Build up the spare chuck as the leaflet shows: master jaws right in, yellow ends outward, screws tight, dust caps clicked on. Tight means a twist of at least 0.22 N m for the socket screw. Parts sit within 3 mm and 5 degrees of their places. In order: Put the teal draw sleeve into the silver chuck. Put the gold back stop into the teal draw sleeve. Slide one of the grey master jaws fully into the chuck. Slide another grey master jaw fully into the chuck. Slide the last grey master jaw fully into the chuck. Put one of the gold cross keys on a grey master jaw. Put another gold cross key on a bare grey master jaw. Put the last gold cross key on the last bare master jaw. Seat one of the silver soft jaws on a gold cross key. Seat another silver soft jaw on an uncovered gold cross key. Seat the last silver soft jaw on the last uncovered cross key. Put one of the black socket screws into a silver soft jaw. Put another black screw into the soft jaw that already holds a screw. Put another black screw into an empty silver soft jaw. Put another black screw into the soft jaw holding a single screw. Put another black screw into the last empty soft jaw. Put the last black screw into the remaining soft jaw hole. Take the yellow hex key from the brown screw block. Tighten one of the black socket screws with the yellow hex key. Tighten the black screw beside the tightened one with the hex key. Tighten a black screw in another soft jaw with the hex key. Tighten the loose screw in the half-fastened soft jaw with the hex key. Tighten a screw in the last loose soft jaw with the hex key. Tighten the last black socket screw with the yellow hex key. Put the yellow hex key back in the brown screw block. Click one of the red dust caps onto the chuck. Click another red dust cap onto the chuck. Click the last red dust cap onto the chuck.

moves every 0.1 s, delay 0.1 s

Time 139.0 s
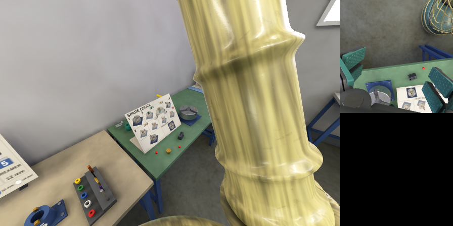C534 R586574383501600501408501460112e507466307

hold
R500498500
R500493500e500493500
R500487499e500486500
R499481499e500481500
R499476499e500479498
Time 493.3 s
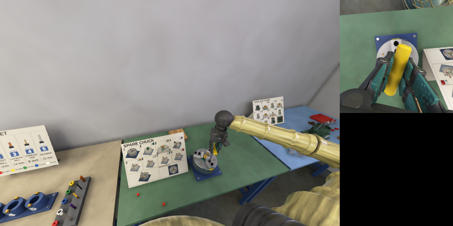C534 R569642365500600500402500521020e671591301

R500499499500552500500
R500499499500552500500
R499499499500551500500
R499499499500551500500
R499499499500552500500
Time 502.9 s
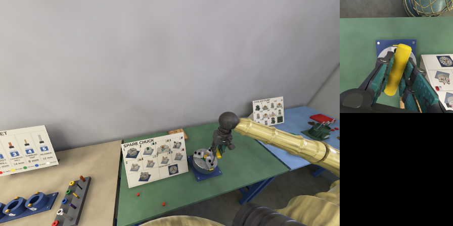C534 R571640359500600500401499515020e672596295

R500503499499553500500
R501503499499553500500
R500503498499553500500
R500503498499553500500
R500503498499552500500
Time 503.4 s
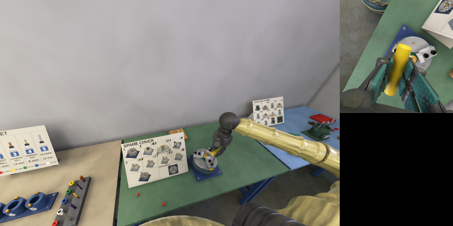C534 R571640358500600501458499591020e672597294

R499503499499552500500
R499503498499553500500
R499503498499553500500
R499503498499551501500
R499503499499550501500
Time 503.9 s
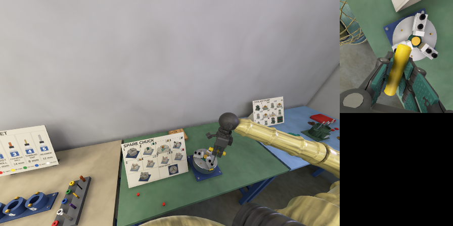C534 R571640358501600501551499586020e672597294

R498503499499551501500
R498503499499551500500e499504501
R498503499499550500500
R498503500499550501500
R499502500500550501500
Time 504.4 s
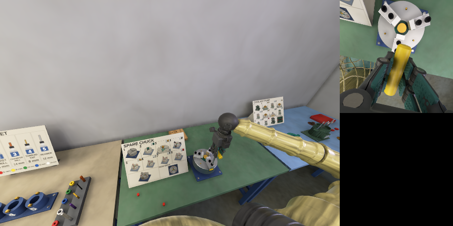C534 R571641357500600500599500510020e672598295

R499500500500550500500
R498499500499550499500
R498499500499551499500
R498499500499552500500
R499499500500552500500
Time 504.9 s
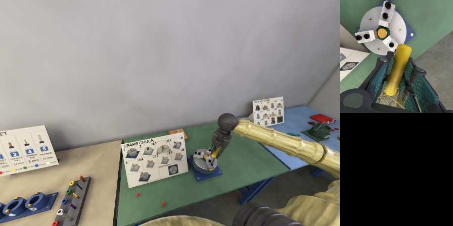C534 R570641358500600500566500425020e672598295

R499499500500552500500
R499499500499552500500
R499499500499544500500
R499496500499521500500
R499494499500499501500
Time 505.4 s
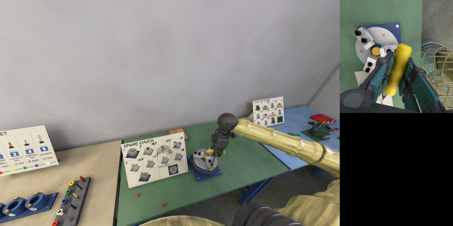C534 R570641358501600500485500401020e672598295

R498494499500484501500
R499497498500467500500
R500498499500454500500
R500499499500449500500
R500500498501449500500
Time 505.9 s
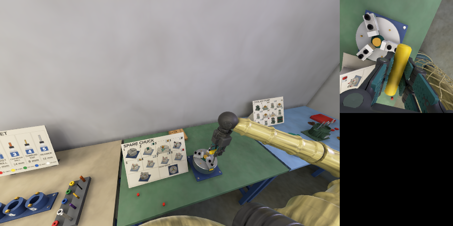C534 R570640358500600500529500404020e672598296

R500500498501449500500
R500499499500449500500
R500499499500448500500
R500500500500448501500
R501500499500449501500
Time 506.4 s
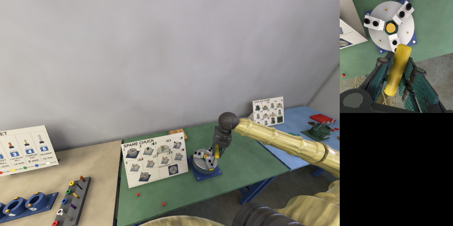C534 R570640357500600500595500469020e672598295

R501499499500449500500
R500499500501448500500
R500499501500448500500
R500499500500449500500
R500499500500449500500e500504500
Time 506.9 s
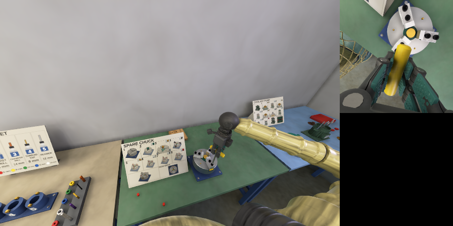C534 R571640357500600500573500568020e672597294

R500500500500449500500
R500499501500448500500
R500499501500448500500
R500499501500449501500
R499500500500449501500
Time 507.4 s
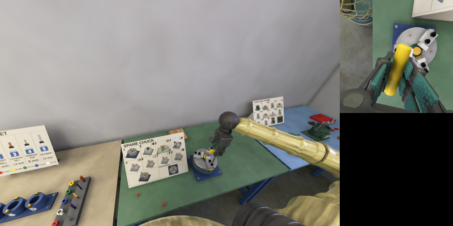C534 R571639358500600500485500599020e672598295

R499500500501448500500
R499499501501448500500
R498499501500449500500
R498499500500449500500
R498499500500448500500
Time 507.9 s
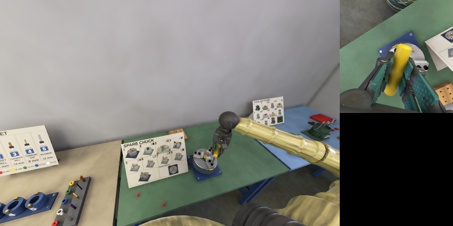C534 R571640358500600500410500544020e672597295

R499499500500448500500
R499500500500449500500
R498500499500452500500
R498499499500470500500
R499499499500489500500
